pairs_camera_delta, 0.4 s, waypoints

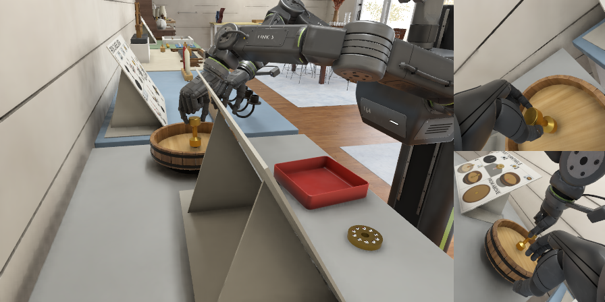R 6 -116 899, -22 96 14, -58 -2 -81, 44, tips 13 11 105, 18 67 106, 4 67 105, -11 68 102, -23 70 92. L -80 -80 799, -1 92 40, 89 -17 42, 18, tips 12 -18 104, 12 -60 106, 5 -38 52, -8 -35 47, -18 -35 43. Base. Camera 366, 1 -91 -41

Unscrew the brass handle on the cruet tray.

R: position x=+0 y=+0 z=+0 grip=+1 thumb thumb_x=-1 thumb_y=+0 thumb_z=+0 index index_x=+0 index_y=+0 index_z=-1 middle middle_x=+0 middle_y=+1 middle_z=+0 ring ring_x=+0 ring_y=-1 ring_z=+0 little little_x=+0 little_y=+0 little_z=+0 | L: position x=+0 y=+1 z=+0 grip=+11 thumb thumb_x=+0 thumb_y=+7 thumb_z=+0 index index_x=+0 index_y=-8 index_z=+0 middle middle_x=+0 middle_y=+2 middle_z=+7 ring ring_x=+0 ring_y=+2 ring_z=+4 little little_x=+0 little_y=+1 little_z=+3 | base forward=+0 left=+0 turn_left=+0.0
